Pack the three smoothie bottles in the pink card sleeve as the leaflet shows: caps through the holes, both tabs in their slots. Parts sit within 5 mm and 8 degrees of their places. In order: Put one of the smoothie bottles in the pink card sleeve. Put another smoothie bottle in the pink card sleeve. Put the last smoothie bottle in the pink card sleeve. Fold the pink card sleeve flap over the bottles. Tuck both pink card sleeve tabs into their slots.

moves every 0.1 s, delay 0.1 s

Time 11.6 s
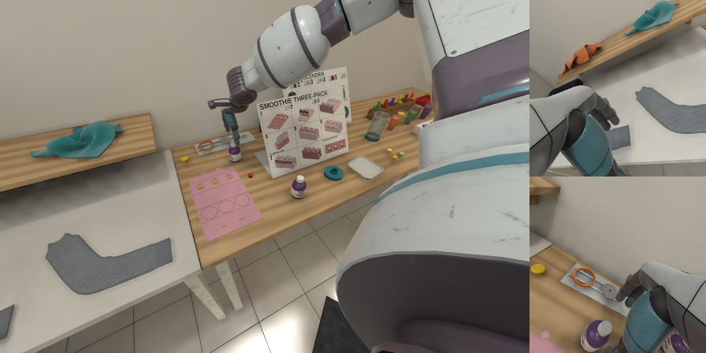C545 R466611420500600500461500592083t521506653i530610654m506610654e569494363 L372597253500600500575500434084t521494654i530390654m506390654e372570124 E451545

hold
R500499499 L500500499
R500500499
hold
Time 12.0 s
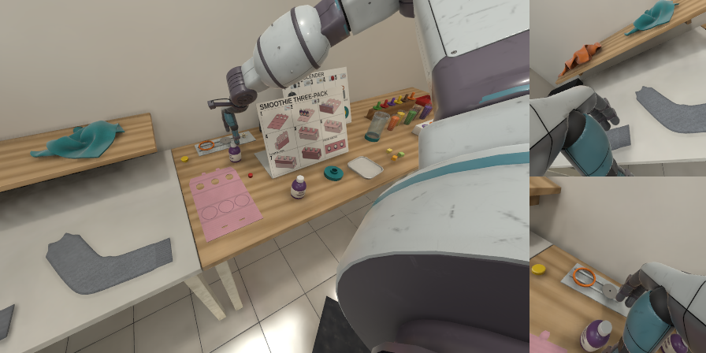C545 R466611420500600500461500592083t521506653i530610654m506610654e569494363 L372597253500600500575500434084t521494654i530390654m506390654e372570124 E451545

hold
hold
R498514502
R496529504
R496539503
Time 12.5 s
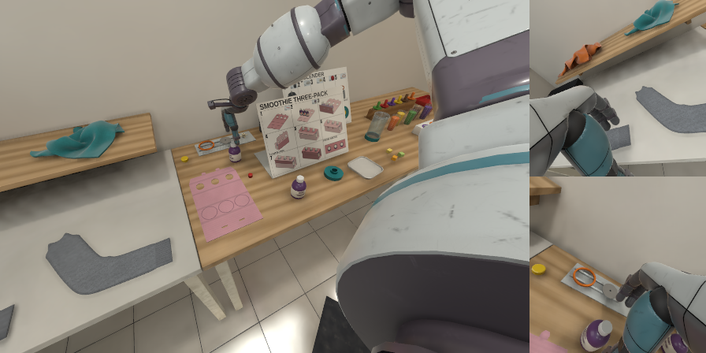C545 R466614421500600500461500592083t521506653i530610654m506610654e566497365 L372597253500600500575500434084t521494654i530390654m506390654e372571125 E451545

R497536502 L499500501
R499534500500501501500
R500531499e489516507
R500526500e492515506
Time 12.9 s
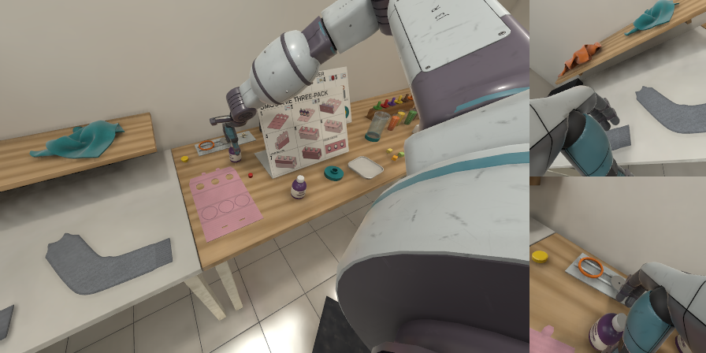C545 R465629421500600500462500592083t521506653i530610654m506610654e561504368 L372597253500600500575500434084t521494654i530390654m506390654e372570124 E451545

R499519500e494510504
R500511500e499506502
hold
hold
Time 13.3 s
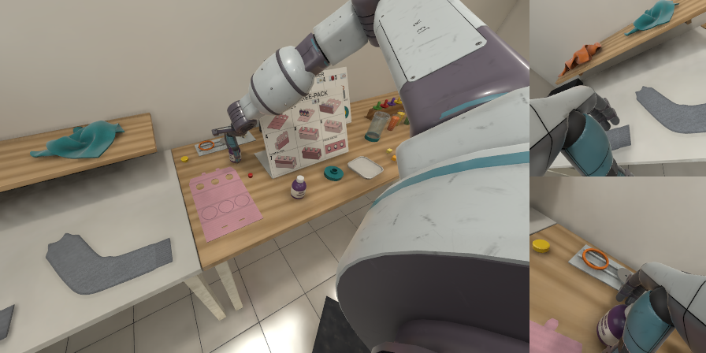C545 R465635421500600500462500592083t521506653i530610654m506610654e560507369 L372597253500600500575500434084t521494654i530390654m506390654e372570124 E451545

hold
hold
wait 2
R500501501
hold
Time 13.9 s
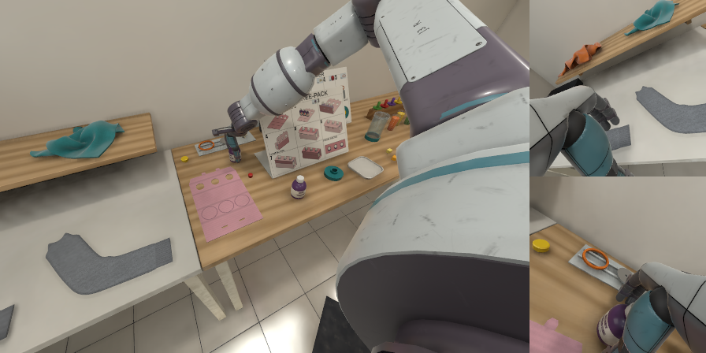C545 R465635421500600500462500592083t521506653i530610654m506610654e560507370 L372597253500600500575500434084t521494654i530390654m506390654e372570124 E451545

R500501501
hold
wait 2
Rt501504500i500496500m500496500
Rt501508500i500493500m500493500
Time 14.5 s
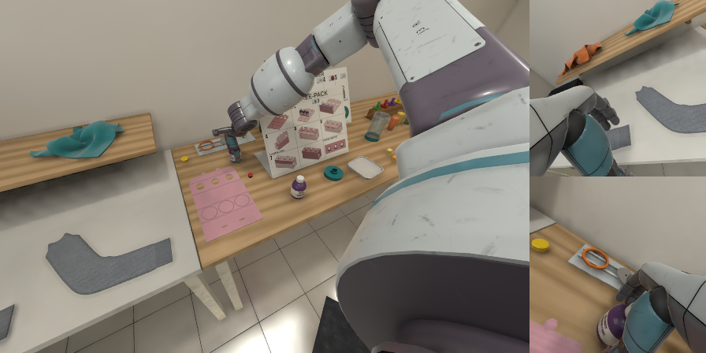C545 R465636421500600500462500592082t521507653i530609654m506610654e559507370 L372597253500600500575500434084t521494654i530390654m506390654e372570124 E451545

Rt500511500i500490500m500490500
Rt500511500i500489500m500489500
Rt500511500i500489500m500489500
Rt500509500i500489500m500489500
